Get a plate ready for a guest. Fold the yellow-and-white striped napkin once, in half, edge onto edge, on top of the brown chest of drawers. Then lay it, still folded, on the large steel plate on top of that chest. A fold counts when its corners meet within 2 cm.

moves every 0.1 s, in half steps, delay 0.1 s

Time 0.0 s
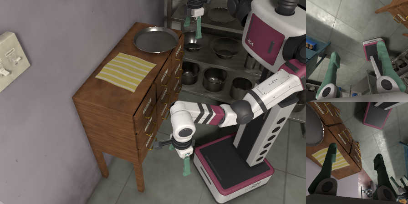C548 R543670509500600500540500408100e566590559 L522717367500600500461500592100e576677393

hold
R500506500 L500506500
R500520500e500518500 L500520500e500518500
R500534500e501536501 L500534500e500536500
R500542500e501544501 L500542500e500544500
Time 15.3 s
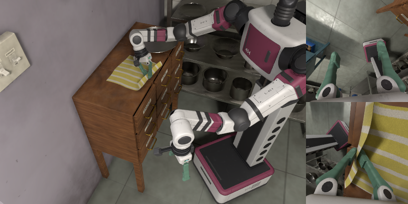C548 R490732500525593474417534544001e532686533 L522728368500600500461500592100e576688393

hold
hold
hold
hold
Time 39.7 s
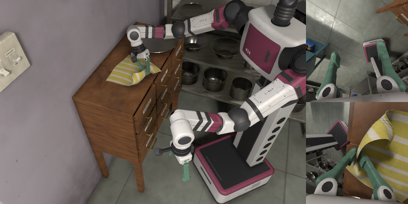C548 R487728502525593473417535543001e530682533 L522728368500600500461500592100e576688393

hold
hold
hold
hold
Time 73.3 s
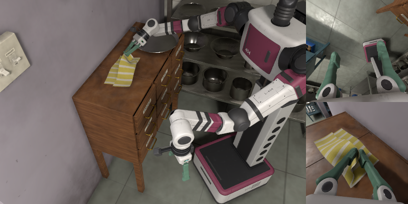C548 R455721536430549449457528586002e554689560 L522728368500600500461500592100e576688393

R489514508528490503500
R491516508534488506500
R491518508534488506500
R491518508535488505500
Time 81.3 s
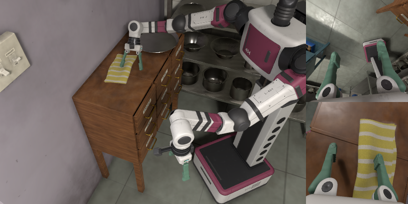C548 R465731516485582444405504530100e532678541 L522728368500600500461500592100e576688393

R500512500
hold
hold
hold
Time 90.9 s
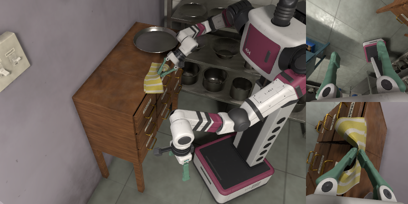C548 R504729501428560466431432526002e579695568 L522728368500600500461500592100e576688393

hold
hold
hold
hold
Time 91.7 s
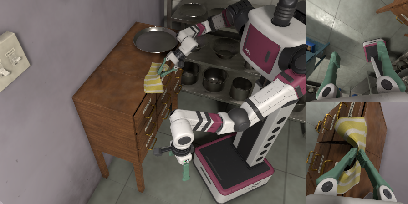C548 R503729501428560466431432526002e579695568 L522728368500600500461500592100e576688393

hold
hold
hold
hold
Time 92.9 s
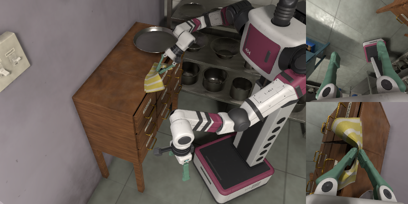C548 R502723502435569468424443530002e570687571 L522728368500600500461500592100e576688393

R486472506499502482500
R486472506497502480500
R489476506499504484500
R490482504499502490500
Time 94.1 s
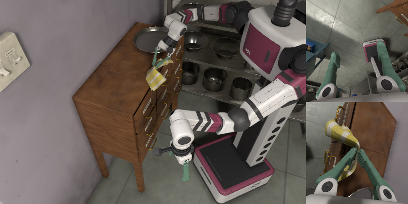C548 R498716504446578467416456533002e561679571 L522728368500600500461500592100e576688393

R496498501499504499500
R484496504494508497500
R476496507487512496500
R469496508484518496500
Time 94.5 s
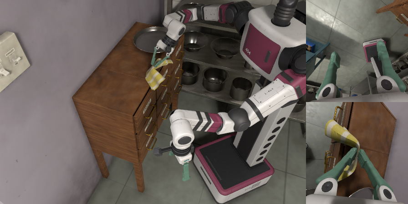C548 R496715504446578467417459538002e560679571 L522728368500600500461500592100e576688393

R463494511483520494500
R463492511483520494500
R462492510484518496500
R460496508487516496500
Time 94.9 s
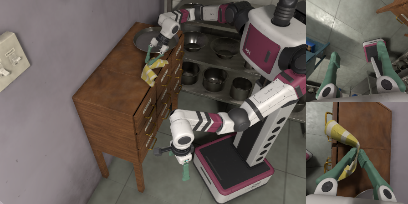C548 R487714507445576465423470556002e558679569 L522728368500600500461500592100e576688393

R456496507492516497500
R452496505497514497500
R450496504500510497500
R449496502500510497500
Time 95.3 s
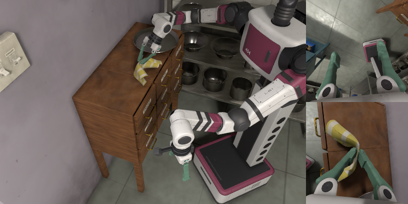C548 R476713508444576467428474564002e552682564 L522728368500600500461500592100e576688393

R450496504501510499500
R452496502501510499500
R456496501500510497500
R463496502
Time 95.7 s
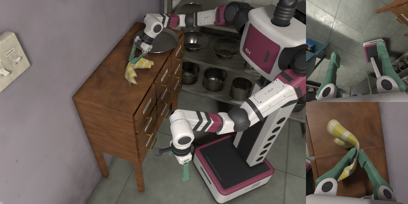C548 R465712508444578471432476569002e545683556 L522728368500600500461500592100e576688393

R476498501500504500500
hold
R500498500500502500500
hold
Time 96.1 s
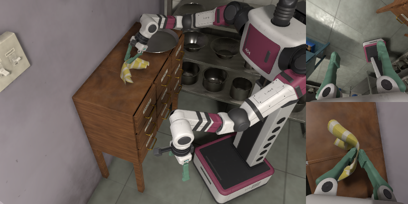C548 R462712508443578473433476571002e543683554 L522728368500600500461500592100e576688393

hold
R500500500
hold
hold
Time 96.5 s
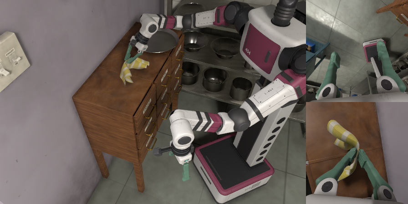C548 R462712508443578473433476571002e543683554 L522728368500600500461500592100e576688393

hold
R504494501492502500500
R506490503483504500500
R508486503476504498500
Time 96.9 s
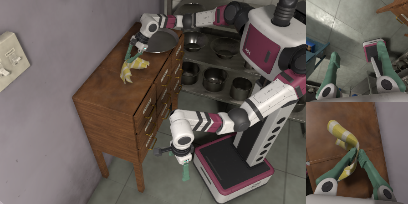C548 R463711509443576469434481573002e544683556 L522728367500600500461500592100e576688393

R510486504473504498500
R508486503476504498500
R507488501479504498500
hold
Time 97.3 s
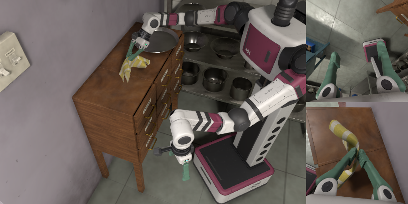C548 R464708509443571458436494577002e547681559 L522728368500600500461500592100e576688393

hold
hold
R500498500
hold
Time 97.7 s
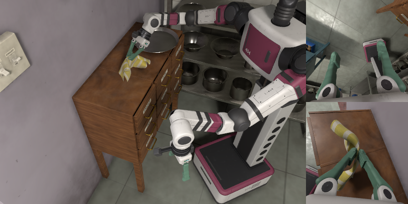C548 R465708509443570456437496577002e548681561 L522728367500600500461500592100e576688393

hold
hold
hold
hold
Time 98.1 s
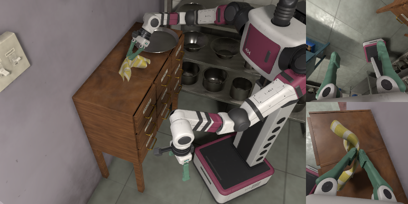C548 R465708509443570456436496577002e548681561 L522728368500600500461500592100e576688393

hold
hold
hold
hold
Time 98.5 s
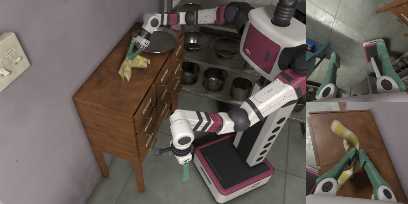C548 R465708509443570456436496577002e548681561 L522728368500600500461500592100e576688393

hold
hold
hold
L497496508506500503500
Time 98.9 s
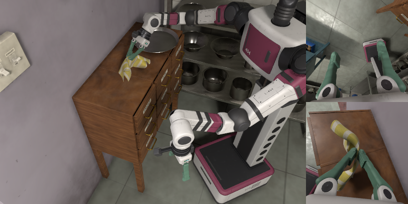C548 R465708509443570456436496577002e548681561 L522728368500600500461500592100e576688393

L493492521510500507500
L488488537517500511500
L481484552524500516500
L477480559530502519500
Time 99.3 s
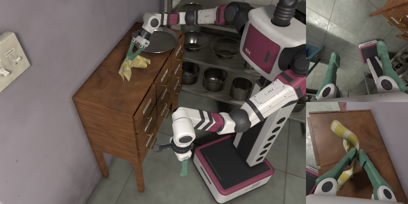C548 R465708509443570456436496577002e548681561 L519725375491599512461485591100e577690393

L477478565532502522500
L477476565532500522500
L477476565534500520500
L477476565535502522500
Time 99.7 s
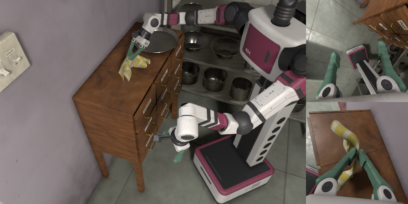C548 R465708509443570456436496577002e548681561 L514720390477591535466459585100e580693393

L475476566534502523500
L475476566532500522500
L477474565534500520500
L477474565535502522500
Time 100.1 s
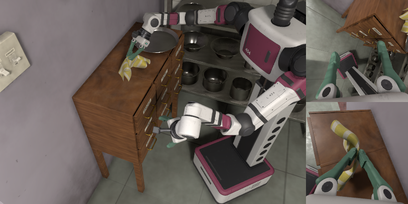C548 R465708509443570456436496577002e548681561 L509715404464575555475435572100e583697394

L477476562534502523500
L478476561532500522500
L480476556530500519500
L484482541521500513500
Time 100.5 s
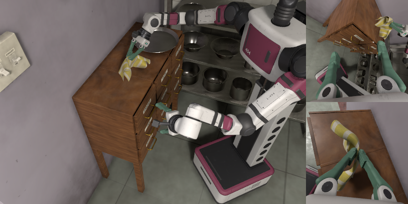C548 R465708509443570456436496577002e548681561 L504710417454553571488417554100e585700397

L491490525513500510500
L497496511
hold
hold
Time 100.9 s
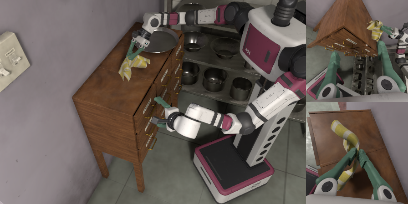C548 R465708510443570456436496577002e548681561 L502708421452547574491413549100e585701399

R490498501501500501500
R477496503503500503500
R465494504504500504500
R455492505507500507500
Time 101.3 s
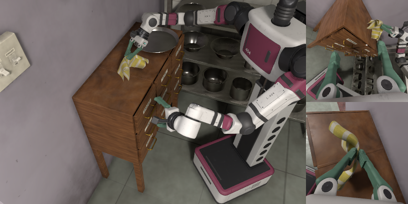C548 R460707510442569457436494577002e545681558 L502708421452547574491414549100e585701399

R452492505510498507500
R456496504510496507500
R477506500513488510500
R497514497514480514500
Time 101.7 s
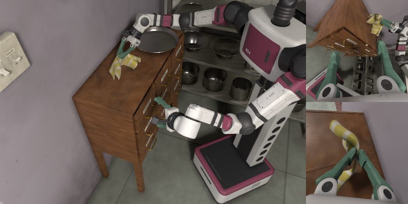C548 R451707511440569460433484572002e540681552 L502708421452547574491414549100e585701399

R511520494515474516500
R520524492517472514500
R523526492515476510500
R526524492513478507500
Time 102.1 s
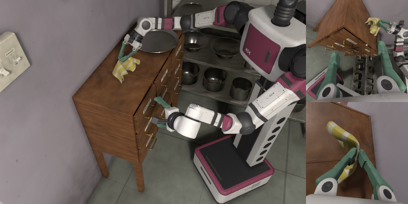C548 R454711509441568457424470557002e542683553 L502708421452547574491414549100e585701399

R528522495511480506500
R530522496508482503500
R533522496507484501500
R533520496508486500500
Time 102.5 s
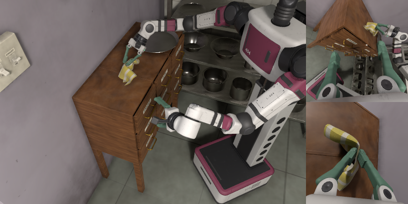C548 R460716508444569454418463543002e546686555 L502708421452547574491413549100e585701399

R528516497507488501500
R521514499507490501500
R511508497
R504502499501498499500
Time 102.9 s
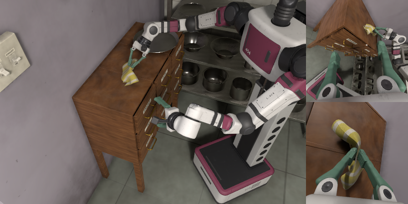C548 R466720508447571454415459534002e549688557 L502708421452547574491414549100e585701399

hold
hold
hold
hold
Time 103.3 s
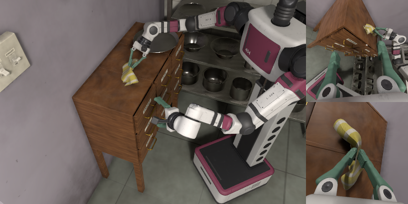C548 R466720508448571454415460534002e549688557 L502708421452547574491414549100e585701399

hold
hold
R509498494500500503500
R517496489
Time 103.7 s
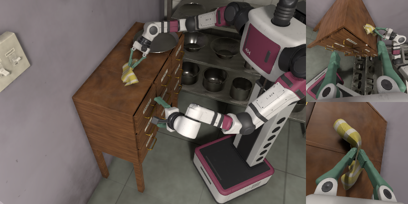C548 R467720507447571454415459534002e550688557 L502708421452547574491414549100e585701399

R523494486503500503500
R528494483503500503500
R530494482503500503500
R530496482503500503500
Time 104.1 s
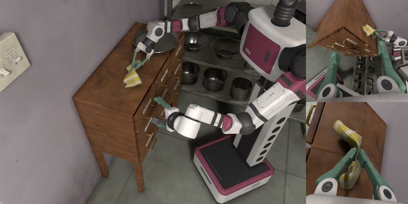C548 R473719504445571455417456534002e553688560 L502708421452547574491413549100e585701399

R530496482503500503500
R530498482503502503500
R530500482503502503500
R530504479504502501500
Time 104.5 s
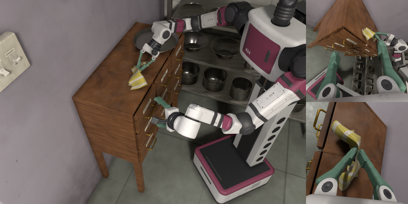C548 R479718500442570458418453534002e556689561 L502708421452547574491413549100e585701399

R528504480504504501500
R527502482504504501500
R526504483504502501500
R520504486503502503500
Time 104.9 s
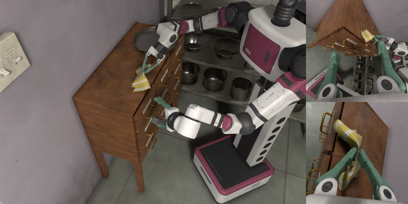C548 R485719496440570462420451535002e558692560 L502708421452547574491414549100e585701399

R510500493
hold
R500500500
hold
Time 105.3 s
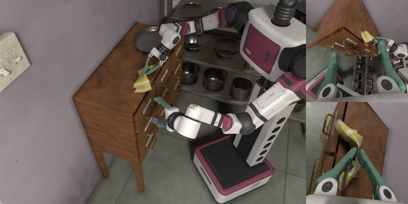C548 R487719495439570462421450535002e558693560 L502708421452547574491413549100e585701399

hold
hold
hold
hold
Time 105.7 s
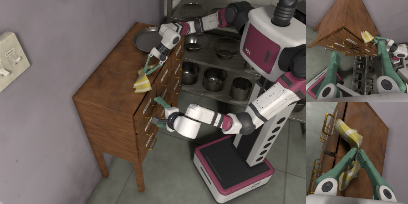C548 R487719495439570462421450535002e558693560 L502708421452547574491413549100e585701399

hold
hold
hold
hold
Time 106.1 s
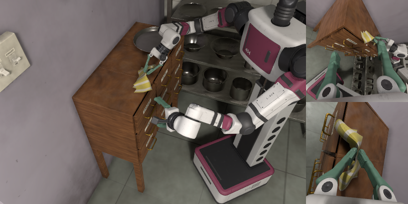C548 R486719495439570462421450535002e558693560 L502708421452547574491414549100e585701399

hold
hold
hold
hold
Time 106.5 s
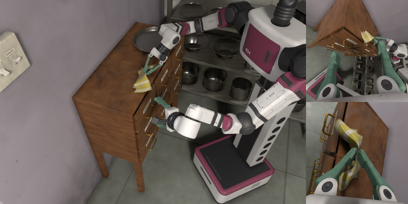C548 R486719495439570462421450535002e558693560 L502708421452547574491414549100e585701399

hold
hold
hold
hold
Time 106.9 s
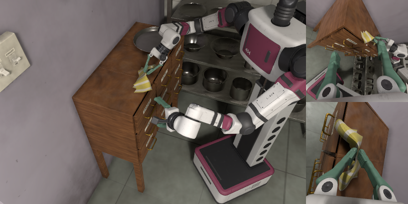C548 R486719495439570462421450535002e558693560 L502708421452547574491414549100e585701399

hold
hold
R494490503499504496500
R486478508494506491500
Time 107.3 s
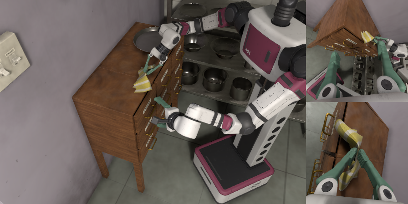C548 R486719495440570462421451535002e558693560 L502708421452547574491414549100e585701399

R477464511490510487500
R470454515487512481500
R467452518487514481500
R466454519486514483500
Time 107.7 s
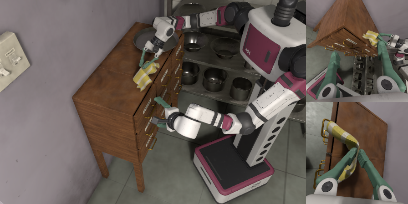C548 R480709498446575461419465547002e550684561 L502708421452547574491413549100e585701399

R463460525487514484500
R459466529489516486500
R453476538492518489500
R450486543493518490500
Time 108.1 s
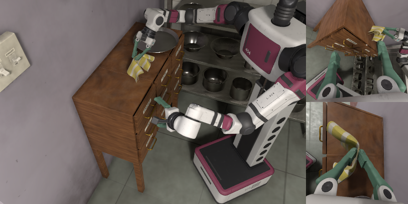C548 R471702505450577461422479558002e544678559 L502708421452547574491413549100e585701399

R447490546494518491500
R447490546496518493500
R447490546496518493500
R447492546496518493500
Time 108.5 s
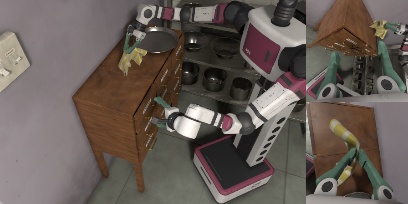C548 R459700515451579463428488569002e539674556 L502708421452547574491414549100e585701399

R447492546497518494500
R450492543497516494500
R461494535497514494500
R474496522499510496500
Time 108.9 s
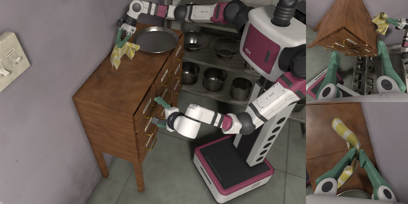C548 R448698524452581466436495577002e532668550 L502708421452547574491414549100e585701399

R489498511
R497500503501502501500
hold
hold
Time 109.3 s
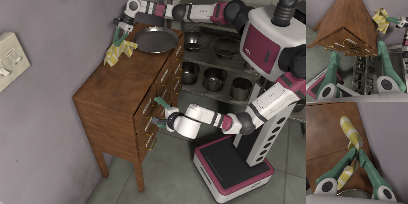C548 R447698526451581467438495578002e531667549 L502708421452547574491413549100e585701399

hold
hold
hold
hold
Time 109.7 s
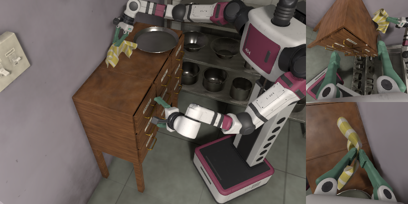C548 R447698526451581467438495578002e531667549 L502708421452547574491414549100e585701399

hold
hold
hold
hold
